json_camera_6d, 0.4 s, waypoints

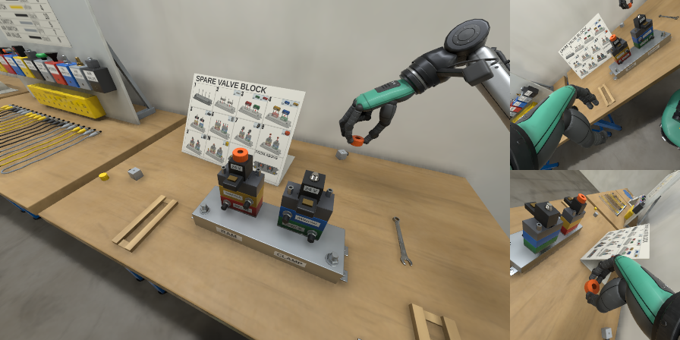R 261 -80 449, -2 76 64, -97 -17 18, 23, tips 15 29 124, 24 66 125, 5 67 125, -10 43 56, -22 41 51. L -350 58 110, -2 77 64, -40 58 -71, 55, tips 15 -12 124, 24 -81 125, 6 -82 126, -9 -40 66, -22 -39 59. Base. Camera 427, 2 -76 -65
{"right": {"position": [0.261, -0.080, 0.449], "rotation": [-0.249, 0.621, -0.743, -0.968, -0.173, 0.180], "gripper": 0.023, "thumb": [0.015, 0.029, 0.124], "index": [0.024, 0.066, 0.125], "middle": [0.005, 0.067, 0.125], "ring": [-0.010, 0.043, 0.056], "little": [-0.022, 0.041, 0.051]}, "left": {"position": [-0.350, 0.058, 0.110], "rotation": [0.914, 0.277, -0.295, -0.404, 0.580, -0.707], "gripper": 0.055, "thumb": [0.015, -0.012, 0.124], "index": [0.024, -0.081, 0.125], "middle": [0.006, -0.082, 0.126], "ring": [-0.009, -0.040, 0.066], "little": [-0.022, -0.039, 0.059]}, "base": [0.000, 0.000, 0.000]}

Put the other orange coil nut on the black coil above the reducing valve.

{"right": {"position": [0.210, -0.069, 0.393], "rotation": [0.222, 0.636, -0.739, -0.975, 0.132, -0.179], "gripper": 0.008, "thumb": [0.017, 0.056, 0.113], "index": [0.022, 0.052, 0.120], "middle": [0.005, 0.054, 0.119], "ring": [-0.010, 0.043, 0.056], "little": [-0.021, 0.042, 0.052]}, "left": {"position": [-0.351, 0.058, 0.111], "rotation": [0.914, 0.276, -0.295, -0.404, 0.580, -0.708], "gripper": 0.055, "thumb": [0.015, -0.011, 0.124], "index": [0.024, -0.081, 0.125], "middle": [0.006, -0.082, 0.125], "ring": [-0.009, -0.040, 0.065], "little": [-0.022, -0.039, 0.059]}, "base": [0.000, 0.000, 0.000]}
